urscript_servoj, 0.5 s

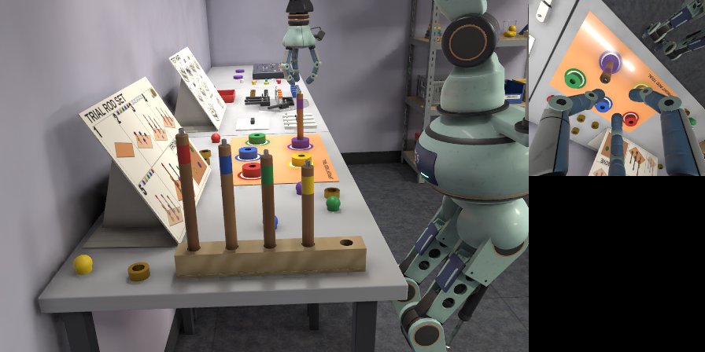R joints 30 14 111 5 49 -133, 372 -214 216, 0 0 -100, -18 98 0, 41, tips 0 -28 146, 24 14 146, -24 14 146. Torso joints 285. Base. Camera 470 1145 433, 1 -94 -35, -100 0 -4
servoj([0.5211, 0.2378, 1.9430, 0.0869, 0.8481, -2.3233])
rq_move(182)
set_thumb([0.000, -0.028, 0.146])
set_index([0.024, 0.014, 0.146])
set_middle([-0.024, 0.014, 0.146])
set_torso([0.285])
set_base([0.000, 0.000, 0.0000])

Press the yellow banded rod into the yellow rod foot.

servoj([0.2809, 0.0840, 1.9817, 0.0489, 0.9541, -2.0821])
set_index([0.025, 0.014, 0.146])
